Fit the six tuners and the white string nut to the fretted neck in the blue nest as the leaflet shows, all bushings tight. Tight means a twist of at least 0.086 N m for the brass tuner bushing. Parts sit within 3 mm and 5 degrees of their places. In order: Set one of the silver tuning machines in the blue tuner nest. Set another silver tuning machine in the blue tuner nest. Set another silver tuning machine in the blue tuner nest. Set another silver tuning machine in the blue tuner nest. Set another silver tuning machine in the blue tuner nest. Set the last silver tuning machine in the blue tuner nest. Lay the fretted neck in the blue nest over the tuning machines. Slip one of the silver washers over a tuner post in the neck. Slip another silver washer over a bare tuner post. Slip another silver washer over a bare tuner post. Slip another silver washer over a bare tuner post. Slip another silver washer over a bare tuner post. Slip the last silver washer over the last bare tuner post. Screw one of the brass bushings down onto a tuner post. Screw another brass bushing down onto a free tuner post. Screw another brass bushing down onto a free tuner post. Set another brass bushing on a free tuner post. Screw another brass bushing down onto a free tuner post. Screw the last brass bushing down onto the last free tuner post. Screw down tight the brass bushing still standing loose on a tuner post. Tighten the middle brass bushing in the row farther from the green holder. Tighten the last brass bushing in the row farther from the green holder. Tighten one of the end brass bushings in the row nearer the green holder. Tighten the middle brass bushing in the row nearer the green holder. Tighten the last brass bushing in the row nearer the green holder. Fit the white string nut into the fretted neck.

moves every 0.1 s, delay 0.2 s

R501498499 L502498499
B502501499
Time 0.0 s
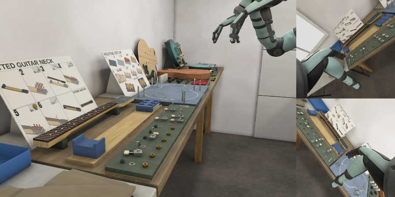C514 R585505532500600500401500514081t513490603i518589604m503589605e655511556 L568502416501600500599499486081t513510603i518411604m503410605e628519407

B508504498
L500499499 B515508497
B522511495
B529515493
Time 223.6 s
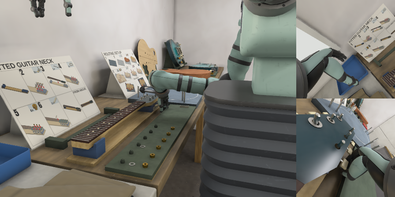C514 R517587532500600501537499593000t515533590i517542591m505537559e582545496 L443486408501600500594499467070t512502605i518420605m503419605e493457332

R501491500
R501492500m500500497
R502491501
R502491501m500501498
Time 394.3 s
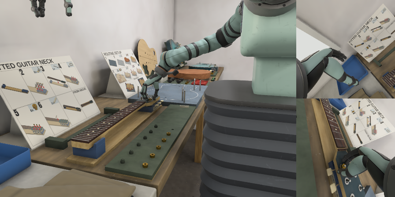C514 R502569530500600501410501456022t513522605i520557605m505556605e588497556 L443486409501600500594499467070t512502605i518420605m503419605e493457332

R501499499498448500500
R501499499499449500500
R500499499500456500500
R500499499500466500500
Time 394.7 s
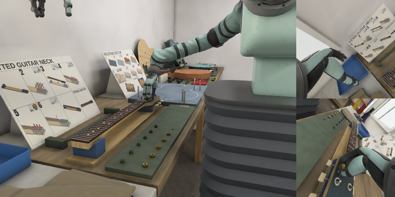C514 R502569530500600499466499406022t513522605i520556606m505557605e575501552 L443486409501600500594499467070t512502605i518420605m503419605e493457332

R500499499501480499500
hold
R501498500500499500500t499499499i500500499
Rt499500500
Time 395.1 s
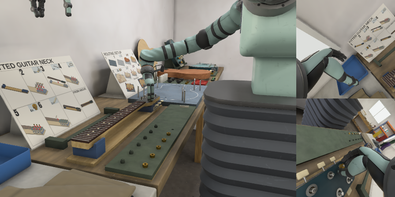C514 R502569530500600500507500400022t513522605i520556606m505557605e566502548 L443487408501600500594499467070t512502605i518420605m503419605e493457332

Rt500502500i500497500m500499500
R501499499t500504500i500496500m500495500
R501499499t500505500i500496500
Rt500505500i500495500m500495500
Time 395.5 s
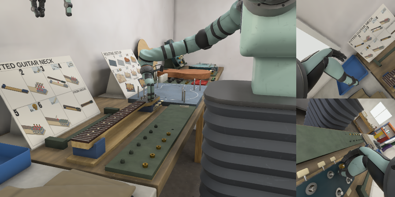C514 R502569530500600499507499400020t513523605i520555605m505556605e566502548 L443486409501600500594499467070t512502605i518420605m503419605e493457332

Rt500504500i500495500m500495500
Rt500505500i500495500m500495500
Rt500500499i500494500m500495500
Rt500503499i500498499m500499499
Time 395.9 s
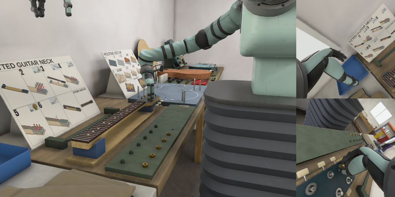C514 R502569530500600499507499400010t513527605i520550606m505550605e566502548 L443486408501600500594499467070t512502605i518420605m503419605e493457332

Rt501509497i499496498m500497498
Rt502516495i498495497m499495497
Rt502517494i498494498m499493497
Ri498493498
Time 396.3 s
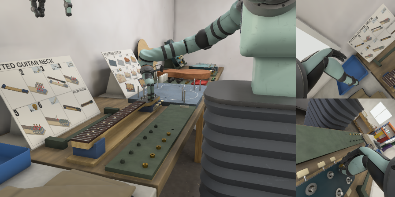C514 R502569530500600499507499400007t513528604i520547605m506549605e566502548 L443486408501600500594499467070t512502605i518420605m503419605e493457332

hold
Ri498492497
Rt501515495
hold
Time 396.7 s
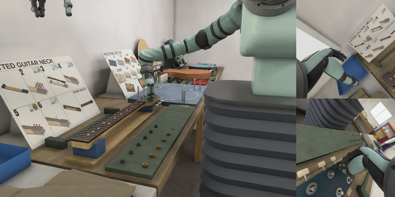C514 R502569530500600499507499400005t513530604i520548605m505548605e566502548 L443486409501600500594499467070t512502605i518420605m503419605e493457332

hold
hold
R500498498
hold
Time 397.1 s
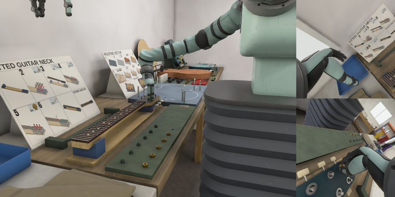C514 R502569530500600499507499400005t513530604i519547605m505548605e566502548 L443486409501600500594499467070t512502605i518420605m503419605e493457332

hold
R501498498500505500500
R501498498500511500500
R501498499500516500500
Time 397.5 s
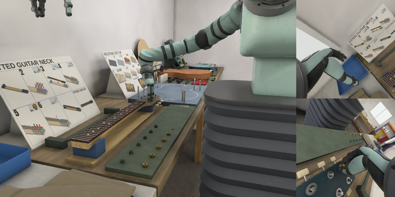C514 R502569530500600499504499400006t512529604i519547605m505548605e567502548 L443486409501600500594499467070t512502605i518420605m503419605e493457332

R501499499500520500500
R500499499500521500500
R500498499500521500500
R501498499500518501500
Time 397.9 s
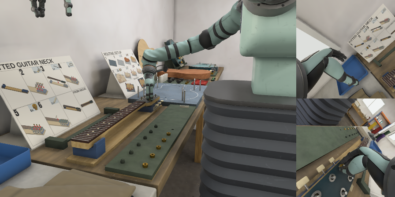C514 R502569530501600500480500402006t512529604i519547605m505548605e574502551 L443486409501600500594499467070t512502605i518420605m503419605e493457332

R500499499500513501500
R500499499500507500500
hold
hold
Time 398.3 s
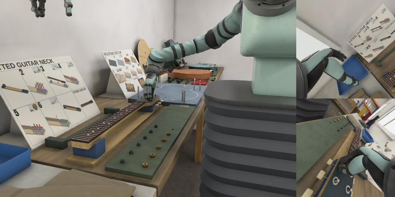C514 R502569530500600500457500410005t512529604i519547605m505548605e579501553 L443486409501600500594499467070t512502605i518420605m503419605e493457332

R501498499500507500500
R501498499500516500500
R501499499500524500500
R501499499500530500500e514489507
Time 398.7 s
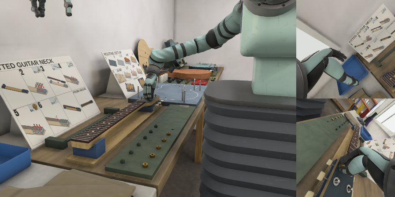C514 R502569530500600500449500414005t512529604i519547605m505548605e581501554 L443486409501600500594499467070t512502605i518420605m503419605e493457332

R501499499500532500500
R501498499500531500500
R501498499500526501500
R500498499500520501500
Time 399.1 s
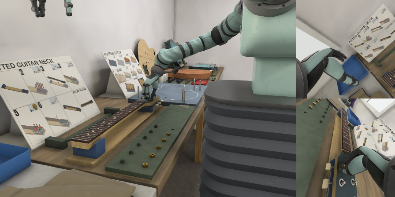C514 R502569530500600500416500445005t512530604i519547605m505548605e587495556 L444486409501600500594499467070t512502605i518420605m503419605e493457332

R500498499499511500500
hold
hold
R501498499501508500500
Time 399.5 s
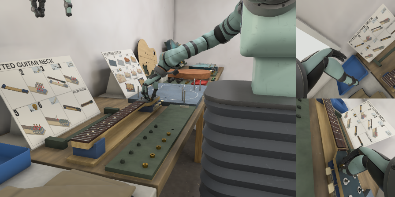C514 R502569530500600499406499467005t511530604i519547605m505548605e589496557 L443486409501600500594499467070t512502605i518420605m503419605e493457332

R501498499501516500500
R501499499500524500500
R501499499500530500500
R500498499500533500500
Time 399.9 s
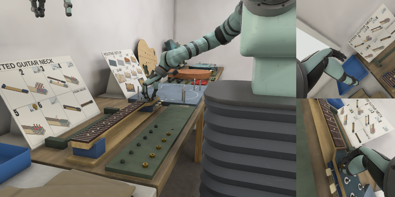C514 R502569530500600499401500489005t511530604i519547605m505548605e591500555 L443486409501600500594499467070t512502605i518420605m503419605e493457332

R500498499500532501500
R500498499501527501500
R501498499501520500500
R501498499501511500500
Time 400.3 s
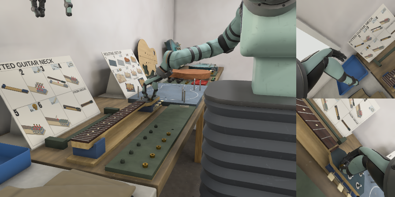C514 R502569530499600499405499531005t511530604i519547605m505549605e592510550 L443486409501600500594499467070t512502605i518420605m503419605e493457332

Rt504514495m500492496
hold
hold
R501498499500505499500
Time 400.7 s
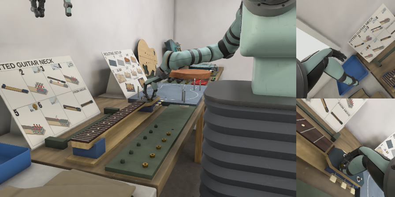C514 R502569530499600500410499544005t511530604i519547605m505549605e592513549 L443486409501600500594499467070t512502605i518420605m503419605e493457332

R500499499500511499500
R500499499500516500500
R501498499500520500500
R501498499500522500500
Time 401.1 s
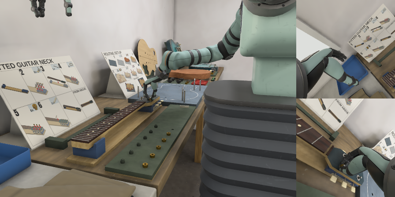C514 R501569530499600500416499554005t511530604i519546605m505549605e590516546 L443486409501600500594499467070t512502605i518420605m503419605e493457332

R501499499500521500500
R501499499500517500500
R501499499500513500500
R502498499500508500500
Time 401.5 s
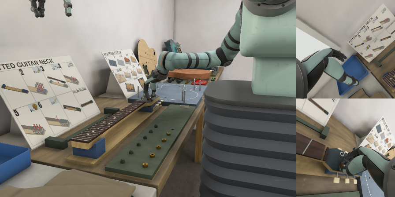C514 R501569530499600500436499577005t511530604i519546605m505549605e586524540 L443487409501600500594499467070t512502605i518420605m503419605e493457332

Rt506514495i499495498
R501499500
hold
R502498500500501500500
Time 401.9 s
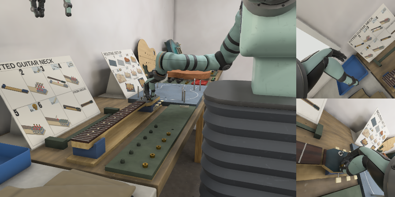C514 R501569530499600500444499583005t511530604i519546605m505550606e586525538 L443487409501600500594499467070t512502605i518420605m503419605e493457332

R501498500500505500500
R501499500500510500500t503513495i499495498m500492496
R501499499500516500500e489511485
R501499499500520499500e486514480
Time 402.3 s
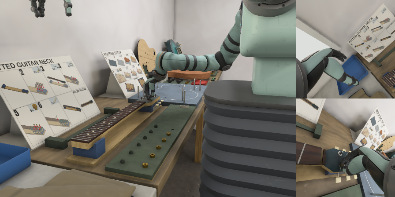C514 R502569530499600500448499586002t513532603i519545604m505549605e584527535 L443486408501600500594499467070t512502605i518420605m503419605e493457332

R501499500500522499500t502510496i499494498m500492497e485516475
R500502500500521500500
R500503500500518500500
R500503500500513500500
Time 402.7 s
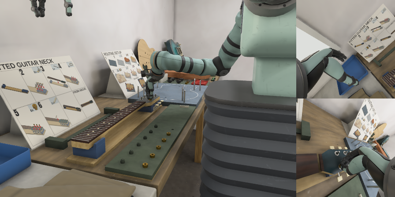C514 R502568530499600500476500597000t513536602i520546605m505549605e579534525 L444486408501600500594499467070t512502605i518420605m503419605e493457332

R501503500500507500500
L501498501
hold
hold
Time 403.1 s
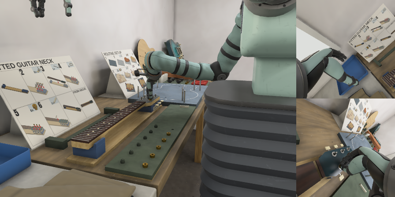C514 R502568530499600500492500600000t512536602i520545605m506549606e576536520 L443487408501600500594499467070t512502605i518420605m503419605e493457332

Ri498495498m499492496
Rt502504499i499498499m499496497
Rt501494501i500506500m500502499
R501503500t501487502i501510500m500507499
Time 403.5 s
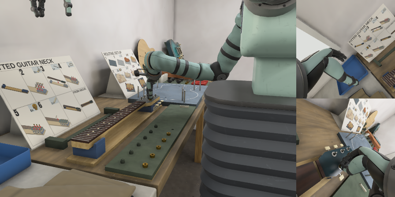C514 R502568530499600500492500600000t512536602i520546605m505549606e576536520 L443486408501600500594499467070t512502605i518420605m503419605e493457332

Rt501485503i501511501m501508500
Rt502482504
Rt502481504m500503501
Rt502480504
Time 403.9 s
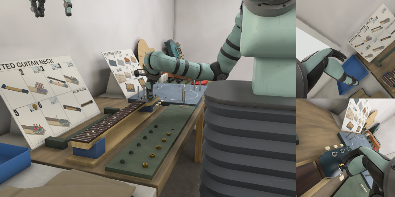C514 R502568531499600500492500600010t512533601i521556606m506556605e576536520 L443486408501600500594499467070t512502605i518420605m503419605e493457332

Rt502478503
Rt501491501i499500500
Rt499503500
Rt499508500
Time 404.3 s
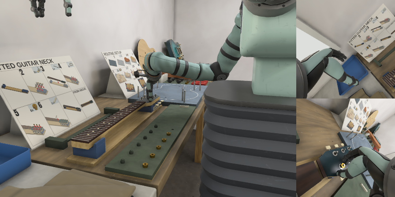C514 R502569530499600500492500600031t514514605i520557606m505557606e577536520 L443487408501600500594499467070t512502605i518420605m503419605e493457332

hold
hold
R501499500
R501499501
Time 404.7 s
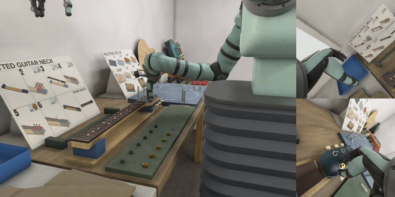C514 R502569530499600500492500600023t513521605i520557606m505557606e577536520 L443486408501600500594499467070t512502605i518420605m503419605e493457332

hold
hold
R501499500
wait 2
R501498500
R501496500t500501499
R501493500
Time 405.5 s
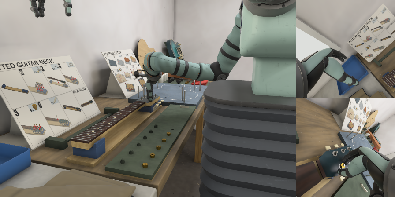C514 R502569531499600500492500600023t513521605i520557606m505557606e577536520 L443486408501600500594499467070t512502605i518420605m503419605e493457332

R501490500500498500500t500500499
R502489498500494500500t500499500
R502489495500491500500
R503492490500487500500e506494513
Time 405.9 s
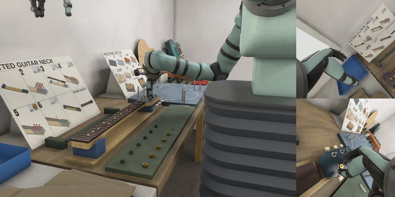C514 R502566531499600500490500599022t513522604i520557606m505557606e577536520 L443486408501600500594499467070t512502605i518420605m503419605e493457332

R504495484500484500500e508493515
R505496480500483500500
R505497477500483500500
R505498476499483500500
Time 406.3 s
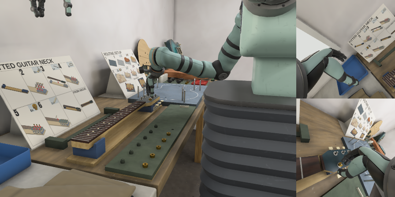C514 R503563525499600501469499595023t513521604i520557606m505557606e581534526 L443486408501600500594499467070t512502605i518420605m503419605e493457332

R505498476499483500500
R506498476500482500500e504493511
R507498476499482500500e503492512
R506498476499483500500e502493509
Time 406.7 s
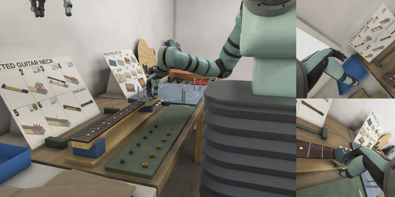C514 R505563514499600500445499583023t513521604i520557606m505557606e583532529 L443486408501600500594499467070t512502605i518420605m503419605e493457332

R506497476499483500500e500494507
R506497476500483500500e499494507
R506498476500483500500
R505498476499482500500
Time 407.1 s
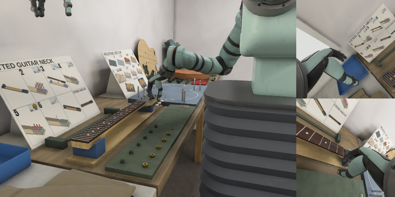C514 R507562503499600500424499565023t513521604i520557606m505557606e584529533 L443486408501600500594499467070t512502605i518420605m503419605e493457332

R505499477499482500500
R506500476499483500500
R506502477500483500500
R505503478500483500500
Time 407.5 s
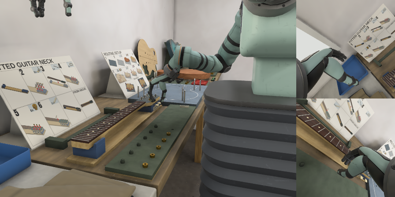C514 R509562492499600500410499543023t513521604i520557606m505557606e583527535 L443486408501600500594499467070t512502605i518420605m503419605e493457332

R505503479499483500500
R505503479499482500500e493491507
R505504479499482500500
R505504479500483500500
